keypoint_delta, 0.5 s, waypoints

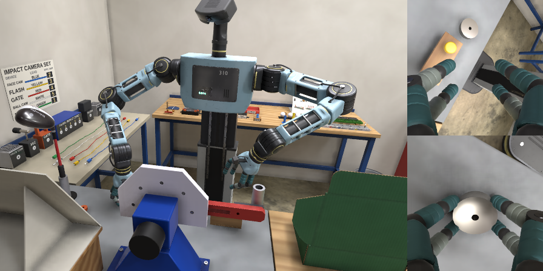R -298 694 905, 0 100 0, 95 0 30, 36, tips 19 -26 130, 19 26 130, -19 28 131, -19 -27 131. L 130 530 835, -48 84 27, -35 -46 82, 47, tips 19 31 131, 19 -32 131, -19 -31 131, -19 31 131. Base. Camera 1513, 2 39 92, 100 -4 0

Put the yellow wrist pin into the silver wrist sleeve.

R500500500514499505485499496t499509498i500486496m500484495r500515496 L395532513632567454576511439t500500500i500500500m500500500r500500500 B500500500
